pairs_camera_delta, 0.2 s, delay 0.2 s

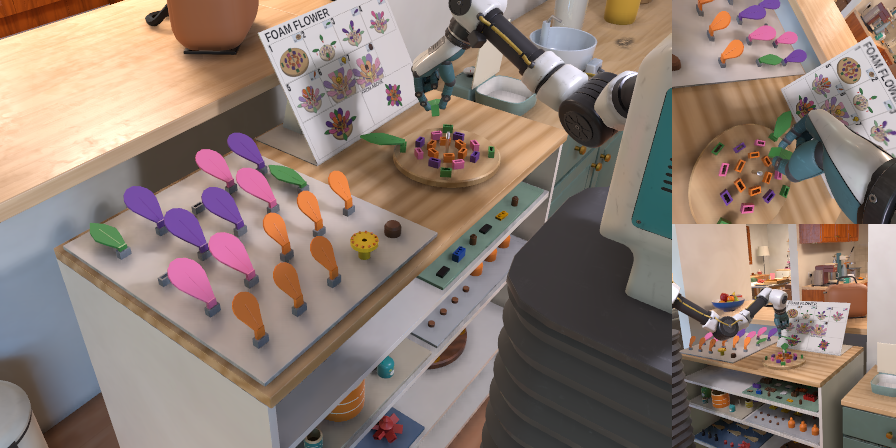R 202 -246 1396, 16 78 61, -98 6 17, 5, tips 16 32 124, 16 60 126, 7 45 63, -10 43 56, -22 42 51. Base. Camera 774, -2 -81 -59

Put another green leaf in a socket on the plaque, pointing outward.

position x=+11 y=-20 z=+15 rotation rx=+3.1 ry=-0.2 rz=+0.1 grip=-5 thumb thumb_x=+1 thumb_y=+8 thumb_z=-2 index index_x=+1 index_y=-8 index_z=-3 middle middle_x=+0 middle_y=+0 middle_z=+0 ring ring_x=+0 ring_y=+0 ring_z=+0 little little_x=+1 little_y=+0 little_z=+0
